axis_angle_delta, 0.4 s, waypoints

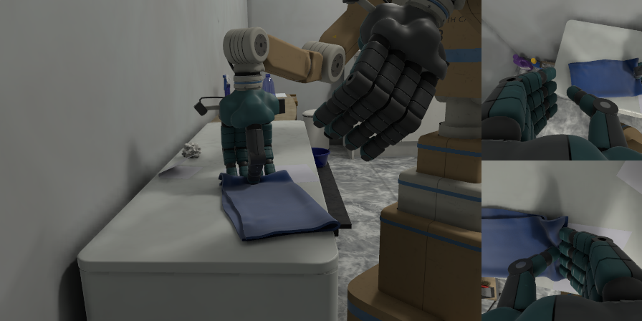R 689 -141 30, 0 1 -100, -49 -87 -1, 0, tips 0 -17 179, 43 6 183, 14 6 183, -14 6 183, -43 6 183. L 785 179 180, 52 -30 -80, -52 -85 -2, 19, tips 0 24 180, 43 -21 183, 14 -21 183, -14 -21 183, -43 -21 183. Camera 1286 561 292, -61 -75 -25, -77 64 -4

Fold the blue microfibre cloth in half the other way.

right position: -0.1 -0.6 2.0; rotation: 0.89 -0.46 -0.02 1.3; thumb: 0.0 2.3 -1.1; index: 0.0 -0.9 -0.4; middle: 0.0 -0.9 -0.4; ring: 0.0 -0.9 -0.4; little: 0.0 -0.9 -0.4
left position: 0.1 0.0 0.0; thumb: 0.0 0.0 0.0; index: 0.0 0.0 0.0; middle: 0.0 0.0 0.0; ring: 0.0 0.0 0.0; little: 0.0 0.0 0.0
